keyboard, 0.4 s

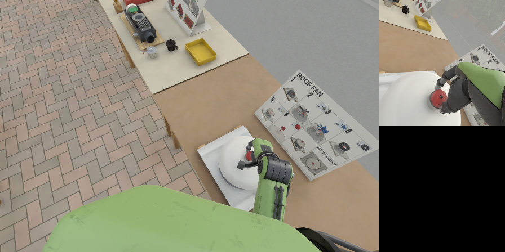R 240 682 222, 0 100 0, 27 0 96, 9, tips 1 31 125, 29 65 126, 6 45 69, -10 41 62. Base. Camera 878, 0 89 46, 100 0 0

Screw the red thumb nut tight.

> x8 thumb 7 0 -3 index -7 2 -1
